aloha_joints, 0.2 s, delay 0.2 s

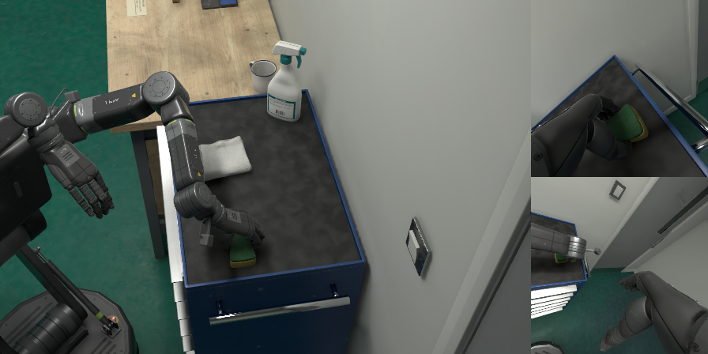R joints 144 9 -86 89 -76 96 -98, 366 58 316, 0 0 -100, 100 0 0, 96, tips 15 -12 123, 21 106 124, 4 106 125, -13 107 122, -28 104 102. L joints -61 141 57 90 72 -75 97, 588 296 22, 0 0 -100, -72 -70 0, 46, tips 16 -20 124, 21 -79 125, 4 -82 125, -13 -82 122, -28 -81 109. Torso joints 271. Camera 1183 -471 1377, -38 55 -74, 82 57 1
[-1.070, 2.462, 0.991, 1.565, 1.256, -1.317, 1.687, 0.48, 0.016, -0.020, 0.124, 0.021, -0.079, 0.125, 0.004, -0.082, 0.125, -0.013, -0.082, 0.122, -0.028, -0.081, 0.109, 2.519, 0.150, -1.502, 1.554, -1.331, 1.678, -1.717, 1.00, 0.015, -0.012, 0.123, 0.021, 0.106, 0.124, 0.004, 0.106, 0.125, -0.013, 0.107, 0.122, -0.028, 0.104, 0.102, 0.271]

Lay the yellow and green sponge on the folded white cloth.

[-1.007, 2.439, 0.999, 1.579, 1.295, -1.354, 1.642, 0.15, 0.016, -0.036, 0.121, 0.021, -0.065, 0.124, 0.004, -0.071, 0.123, -0.013, -0.069, 0.121, -0.028, -0.071, 0.109, 2.519, 0.151, -1.502, 1.555, -1.330, 1.679, -1.716, 1.00, 0.015, -0.012, 0.123, 0.021, 0.106, 0.124, 0.004, 0.106, 0.125, -0.013, 0.107, 0.122, -0.028, 0.104, 0.102, 0.271]
